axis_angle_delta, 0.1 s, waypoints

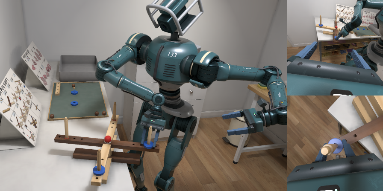R 347 143 118, 45 18 -87, 38 -93 0, 46. L 209 426 302, 49 -79 -37, -85 -53 0, 110. Base. Camera 1080 637 796, -72 -54 -44, -64 76 10

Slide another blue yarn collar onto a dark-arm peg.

right rotation: -0.05 0.01 1.00 0.5; gripper: 6.4
left position: 0.0 0.0 0.0; rotation: 0.51 0.44 -0.74 0.3
base: 0.0 0.0 0.0
